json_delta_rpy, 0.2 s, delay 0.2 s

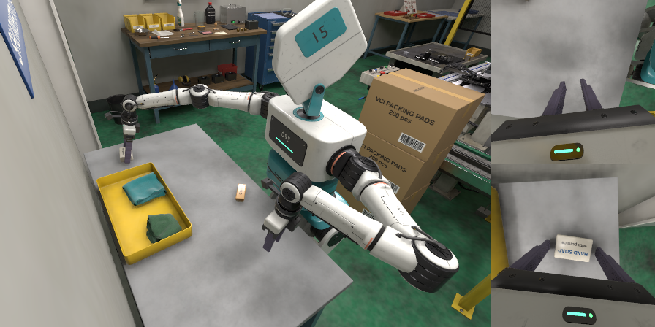R 621 -572 841, 25 -3 -97, -12 -99 0, 115. L 314 214 933, 5 -13 -99, -93 -36 0, 38. Base. Camera 662 598 1636, -41 -67 -62, -88 48 6

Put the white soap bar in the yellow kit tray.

{"right": {"position": {"x": 0.1, "y": 0.1, "z": -0.1}, "grip": 0.52}}
